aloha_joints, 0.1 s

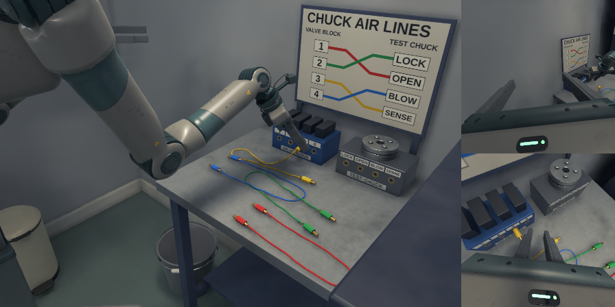R joints 22 -10 3 89 -31 -81 36, 708 -276 96, 46 -37 -81, -65 -76 -2, 30. L joints -4 26 20 123 -102 50 -37, 589 322 365, 84 -54 -7, -54 -84 -2, 128. Torso joints 902. Base. Camera -135 -795 629, 62 61 -50, 69 -72 -2
[-0.061, 0.457, 0.345, 2.155, -1.782, 0.870, -0.653, 1.00, 0.392, -0.167, 0.057, 1.550, -0.538, -1.409, 0.626, 0.23, 0.902, 0.000, 0.000, 0.000]

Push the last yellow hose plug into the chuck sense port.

[-0.062, 0.456, 0.346, 2.154, -1.780, 0.869, -0.656, 1.00, 0.440, -0.196, 0.102, 1.489, -0.640, -1.484, 0.787, 0.23, 0.902, 0.000, 0.000, 0.000]
